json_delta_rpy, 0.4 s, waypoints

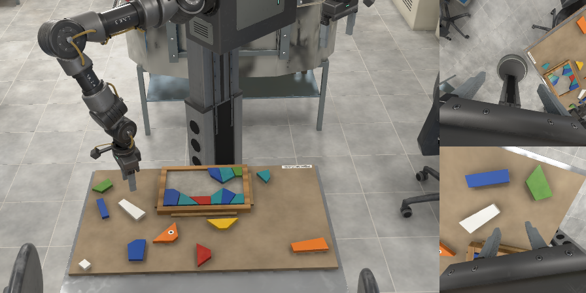R 117 -553 65, 0 0 -100, -97 22 0, 51. L 379 79 437, 0 0 -100, 0 -100 0, 110. Base. Camera 1272 -1156 1172, -60 51 -61, 66 75 -2

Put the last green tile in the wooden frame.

{"right": {"position": {"x": -82.6, "y": -50.1, "z": -11.0}, "rotation": {"roll": 0.2, "pitch": 0.0, "yaw": 19.3}}, "left": {"position": {"x": 0.3, "y": 0.0, "z": 0.3}}}
